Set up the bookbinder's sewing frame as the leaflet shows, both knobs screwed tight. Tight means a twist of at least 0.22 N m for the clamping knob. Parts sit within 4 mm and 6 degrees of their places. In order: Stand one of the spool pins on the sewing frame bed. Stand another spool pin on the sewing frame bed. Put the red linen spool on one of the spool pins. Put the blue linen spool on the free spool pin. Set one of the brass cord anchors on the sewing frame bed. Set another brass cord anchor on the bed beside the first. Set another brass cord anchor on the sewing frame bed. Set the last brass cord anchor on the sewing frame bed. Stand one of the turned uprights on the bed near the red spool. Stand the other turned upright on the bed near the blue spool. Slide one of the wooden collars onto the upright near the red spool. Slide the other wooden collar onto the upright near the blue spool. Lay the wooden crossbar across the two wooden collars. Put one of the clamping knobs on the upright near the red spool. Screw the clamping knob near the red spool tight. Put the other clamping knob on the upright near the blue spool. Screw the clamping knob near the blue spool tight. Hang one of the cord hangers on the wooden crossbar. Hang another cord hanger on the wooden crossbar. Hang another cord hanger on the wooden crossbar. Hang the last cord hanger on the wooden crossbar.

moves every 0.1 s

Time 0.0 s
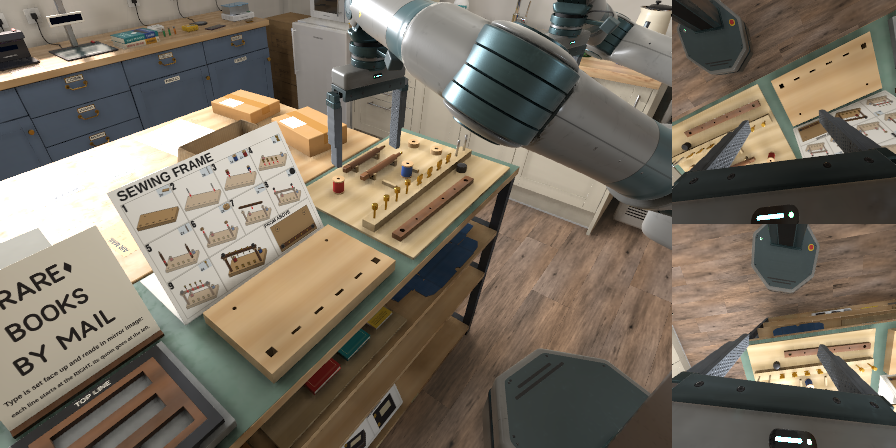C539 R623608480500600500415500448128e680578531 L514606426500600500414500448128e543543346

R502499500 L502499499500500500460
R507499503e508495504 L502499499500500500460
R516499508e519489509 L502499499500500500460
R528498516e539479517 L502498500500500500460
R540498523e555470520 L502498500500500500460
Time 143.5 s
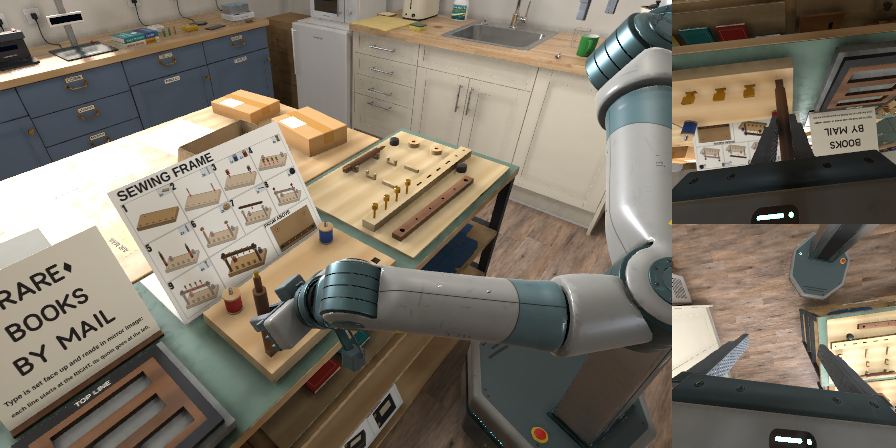C539 R685572562500600500415500448128e764533575 L466647358445571544437500422020e588597322

L502505500
L502505500
L502505500
L501504500
L501504500
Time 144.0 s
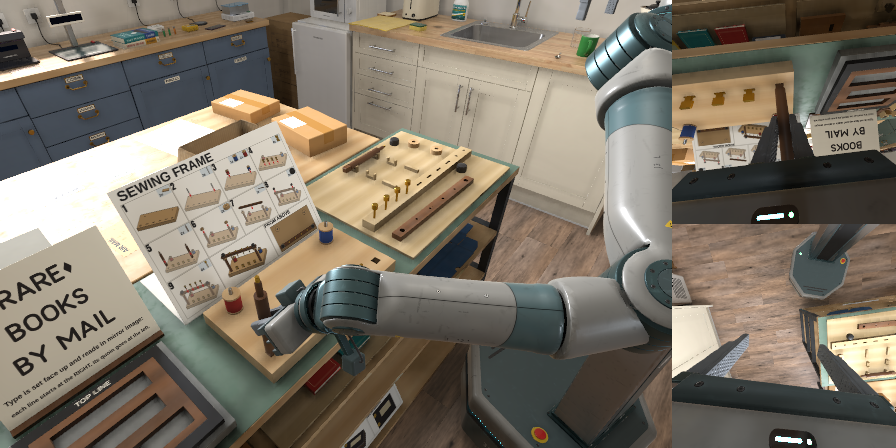C539 R685572562500600500415500448128e764533575 L466649358445571544437500422020e588598322

L501504500
L502504500
L502505500
L502504499
hold
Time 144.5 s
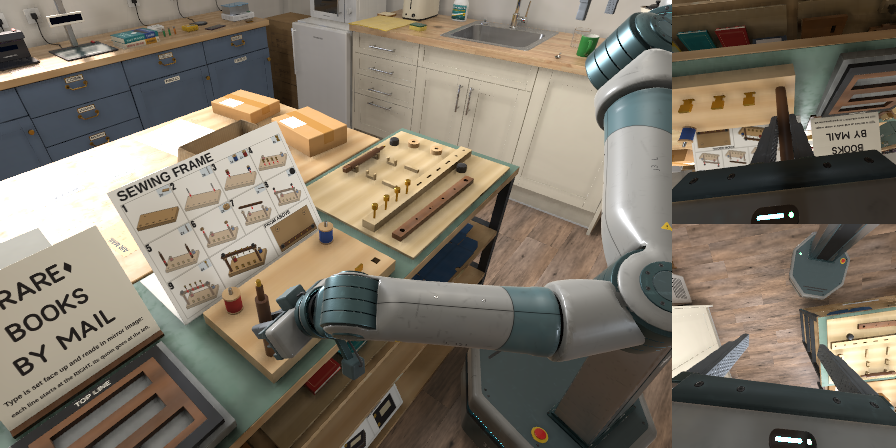C539 R685573562500600500415500448128e764533575 L466652358445571545437501422020e588599323

hold
L501500499500500500518
hold
hold
hold
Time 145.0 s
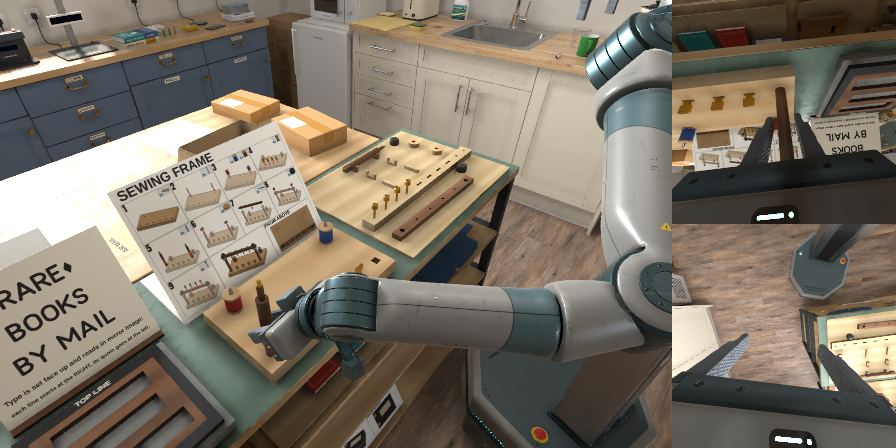C539 R685572562500600500415500448128e764533575 L466652358445571545437501422038e588599323

hold
hold
hold
hold
hold
L502487499
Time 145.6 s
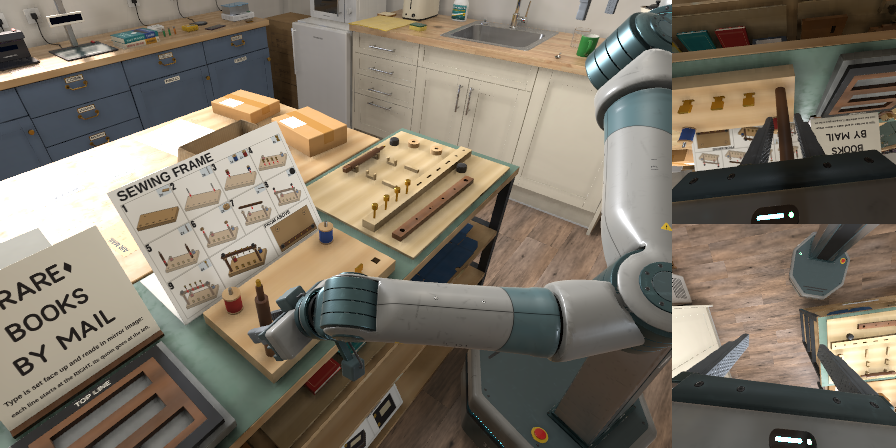C539 R685572562500600500415500448128e764533575 L466652358445571545437501422038e588599323

L503473498
L505458497
L506449497
L506444496
L505442497e502474491
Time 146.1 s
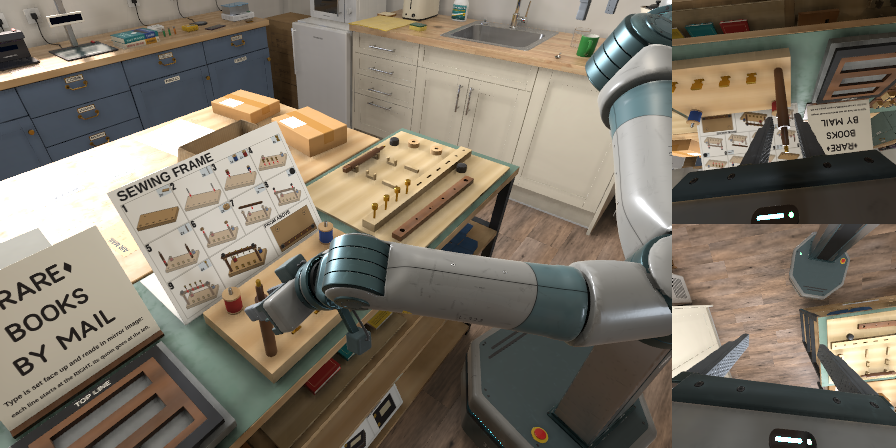C539 R685572562500600500415500448128e764533575 L468633356445571545437501422038e589591319

L506444502499501500500e500476493
L508450510497503500500
L512466525491507500500
L515483540486510499500
L518498553483512499500
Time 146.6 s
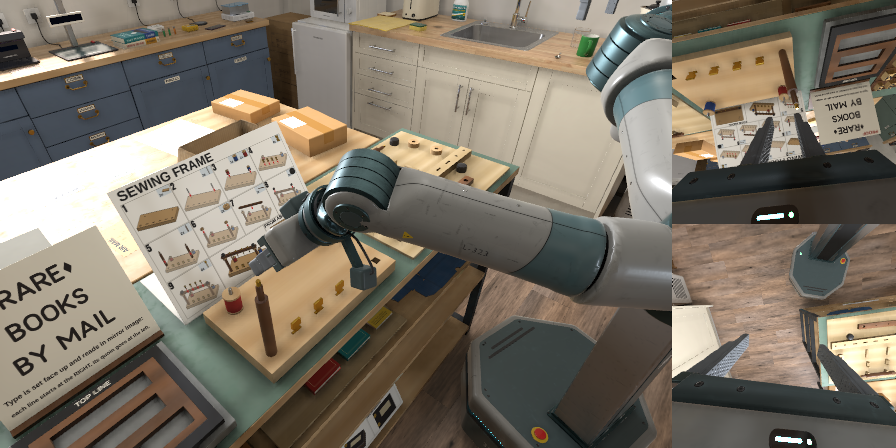C539 R685572562500600500415500448128e764533575 L472618365449576540431492428038e588579317

L520507560483513499500e480476503
L521513564484513499500e476481506
L521516564485512498500e470485510
L520516564485511498500
L520516563485512499500
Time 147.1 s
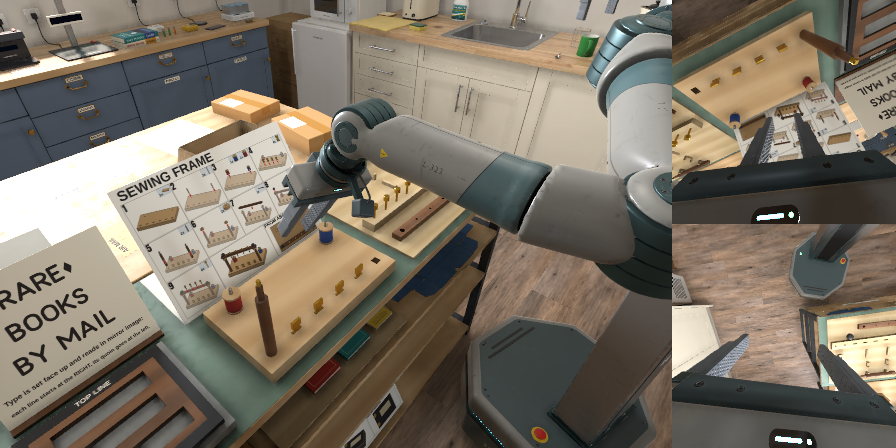C539 R685572562500600500415500448128e764532575 L480624393457586529419478445038e577570319

L520516563484512499500
L521517563484513498500e447484530
L520517563483513498500e442487537
L520518563483513498500e439489545
L520518563483513499500e437489554
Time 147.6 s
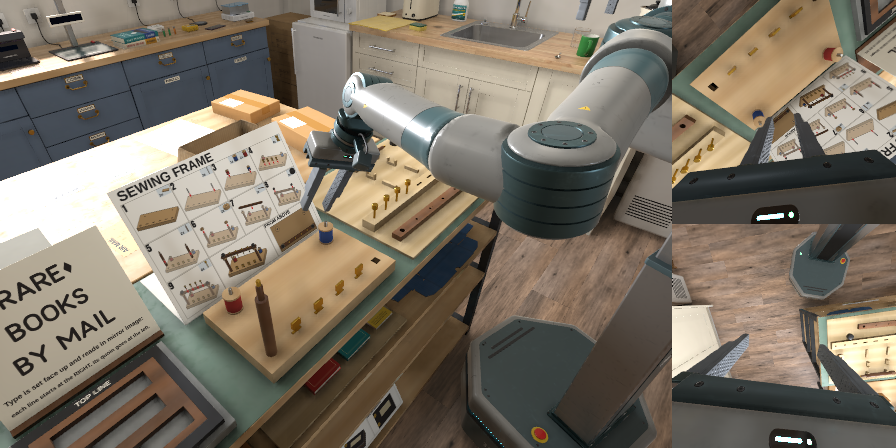C539 R685572562500600500415500448128e764533575 L488632420463592514410469468038e554563333

L520517563483513499500e437490562
L520515562483513499500e439493570
L520514563483513498500
L520515562482513498500
L520515563482513498500
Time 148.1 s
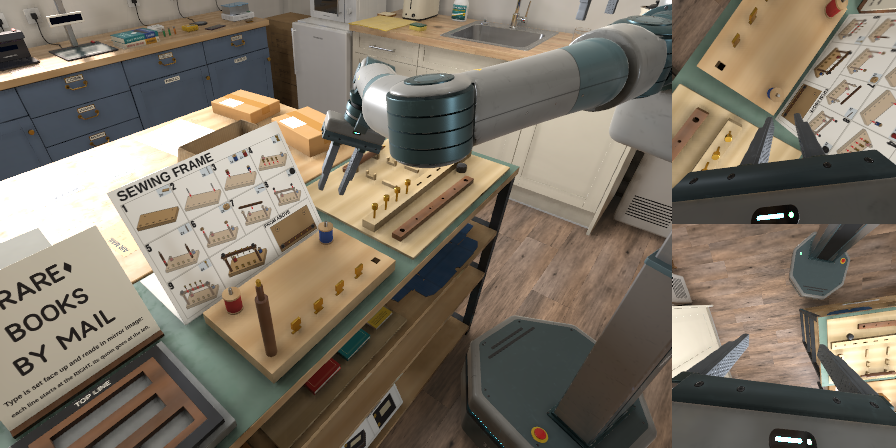C539 R685573562500600500415500448128e764532575 L496639447466594496406466495038e529560363

L520515563483512499500
L519514562483512499500e467502597
L520514562483513499500
L520514563483513499500
L520515563483513499500
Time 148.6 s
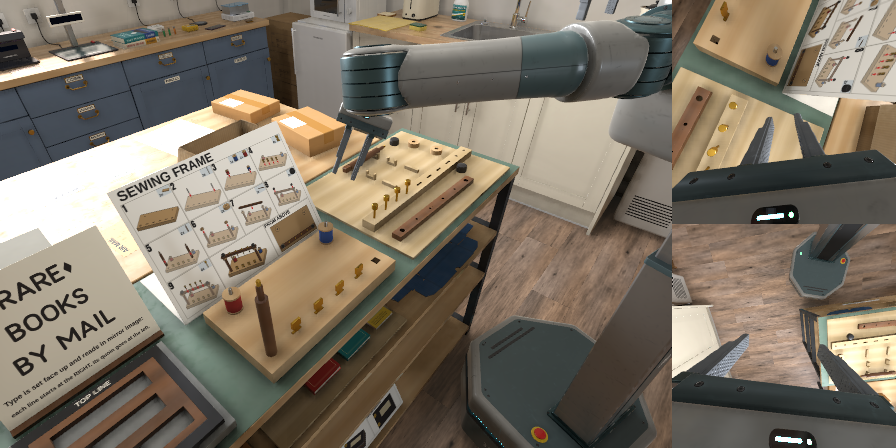C539 R685573562500600500415500448128e764532575 L504646475465591478407469522038e515561404

L519515563483513499500
L519515563483513499500e508508599
L518514564483513499500
L518514564483513499500
L518513564483513499500
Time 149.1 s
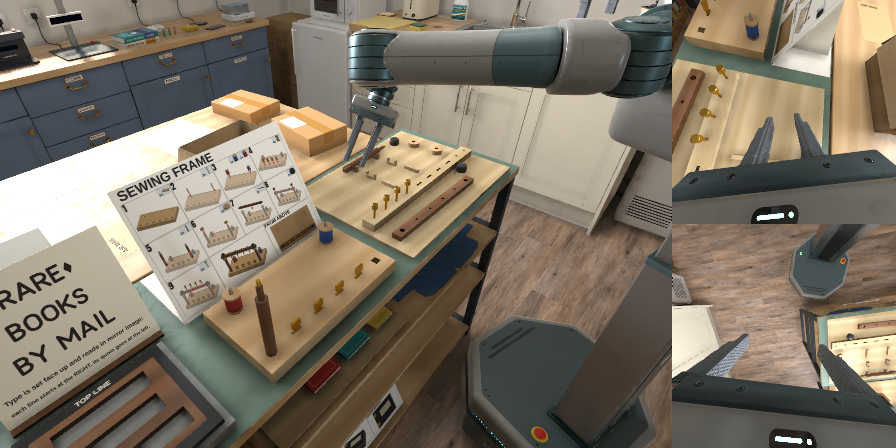C539 R685573562500600500415500448128e764532575 L512653503461584461413481546038e519565447

L518513564483513499500
L517513563484513499500
L516513560485512499500
L514512555486512499500
L511509544489510500500
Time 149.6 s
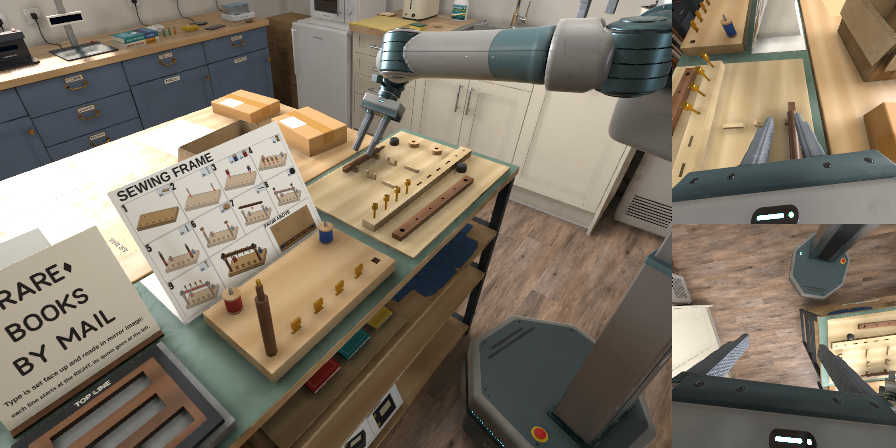C539 R685573562500600500415500448128e764532575 L519659529455574449423496563038e539574482

L508506532492508500500
L504503518
L501501507498502500500
hold
hold
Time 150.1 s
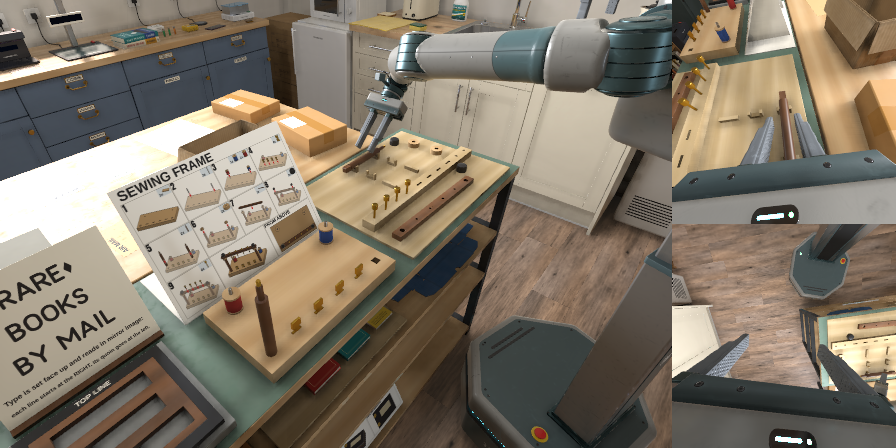C539 R685573562500600500415500448128e765532575 L521660536453570447426501567038e550578493

hold
hold
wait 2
L498500497
hold
hold
